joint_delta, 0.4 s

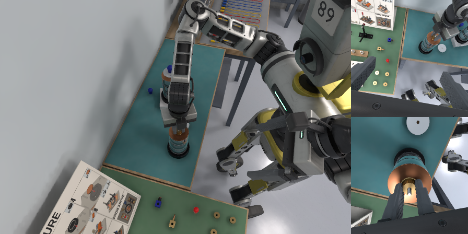R joints 113 23 -111 101 -70 75 160, 418 -61 167, 0 0 -100, -100 -3 0, 20. L joints 147 65 -85 128 -56 88 -139, 291 170 426, 50 -32 -80, -54 -84 0, 110. Torso joints 441. Base. Camera 511 325 867, -11 -53 -84, -98 21 -1

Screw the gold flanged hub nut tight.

R501500500502500500503511 B500500500
